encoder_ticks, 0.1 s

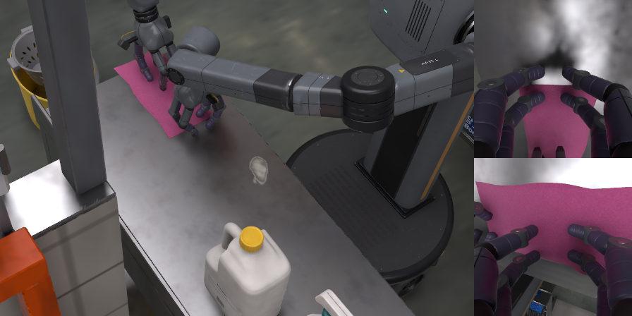R joints 64 77 -79 89 -75 74 -87, 563 -359 869, -3 34 -94, 6 -94 -34, 42, tips 22 -30 176, 22 31 176, -22 32 176, -22 -30 176. L joints 92 -5 -111 61 -79 74 64, 565 -194 861, 0 3 -100, 100 1 0, 24, tips 22 22 176, 22 -21 176, -22 -22 176, -22 22 176. Torso joints 635. Camera 1271 787 2453, -37 -43 -82, -82 58 7
2773,2921,1152,3058,1196,2891,1056,42,22,-30,176,22,31,176,-22,32,176,-22,-30,176,3095,1997,785,2748,1153,2892,2780,24,22,22,176,22,-21,176,-22,-22,176,-22,22,176,635

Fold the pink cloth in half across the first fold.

2768,2921,1150,3043,1200,2891,1043,57,22,-30,176,22,45,178,-22,40,179,-22,-31,176,3091,1992,782,2738,1153,2896,2777,24,22,21,175,22,-22,175,-22,-23,177,-22,22,176,635
